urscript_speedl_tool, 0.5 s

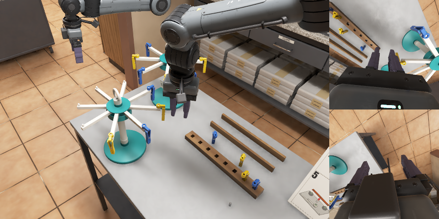R -371 570 962, -9 100 -4, -39 0 92, 94. L 45 546 579, 0 100 2, -97 0 24, 28. Base. Camera 1594, 0 68 73, 100 0 0

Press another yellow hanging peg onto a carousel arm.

speedl(in_tool([0.000, 0.000, 0.000, 0.00, 0.00, 0.00]), a=5) # right
rq_move(0) # right
speedl(in_tool([-0.035, -0.258, 0.079, 0.01, 0.03, 0.31]), a=5) # left
rq_move(180) # left
set_base([0.000, 0.000, 0.000])
